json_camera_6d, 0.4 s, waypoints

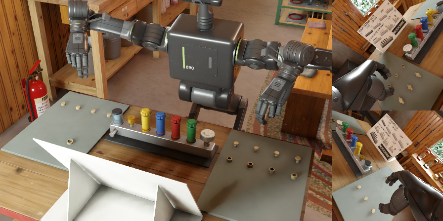R -298 -149 1481, 0 83 55, 5 55 -83, 60, tips 15 9 124, 24 84 125, 6 84 125, -10 40 66, -22 39 60. L 320 21 1288, 0 83 56, 70 -39 59, 29, tips 15 -25 124, 23 -68 125, 6 -69 125, -10 -40 66, -22 -39 60. Base. Camera 896, 0 -83 -56
{"right": {"position": [-0.298, -0.149, 1.481], "rotation": [0.999, -0.029, 0.037, 0.046, 0.551, -0.834], "gripper": 0.060, "thumb": [0.015, 0.009, 0.124], "index": [0.024, 0.084, 0.125], "middle": [0.006, 0.084, 0.125], "ring": [-0.010, 0.040, 0.066], "little": [-0.022, 0.039, 0.060]}, "left": {"position": [0.320, 0.021, 1.288], "rotation": [-0.711, -0.391, 0.584, 0.703, -0.395, 0.592], "gripper": 0.029, "thumb": [0.015, -0.025, 0.124], "index": [0.023, -0.068, 0.125], "middle": [0.006, -0.069, 0.125], "ring": [-0.010, -0.040, 0.066], "little": [-0.022, -0.039, 0.060]}, "base": [0.000, 0.000, 0.000]}

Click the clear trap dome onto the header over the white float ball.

{"right": {"position": [-0.297, -0.144, 1.484], "rotation": [0.999, -0.027, 0.037, 0.046, 0.553, -0.832], "gripper": 0.060, "thumb": [0.015, 0.010, 0.124], "index": [0.024, 0.084, 0.125], "middle": [0.006, 0.084, 0.125], "ring": [-0.010, 0.040, 0.066], "little": [-0.021, 0.039, 0.059]}, "left": {"position": [0.321, 0.022, 1.287], "rotation": [-0.710, -0.387, 0.589, 0.704, -0.396, 0.589], "gripper": 0.028, "thumb": [0.015, -0.025, 0.124], "index": [0.023, -0.068, 0.125], "middle": [0.006, -0.068, 0.125], "ring": [-0.010, -0.040, 0.066], "little": [-0.021, -0.039, 0.060]}, "base": [0.000, 0.000, 0.000]}
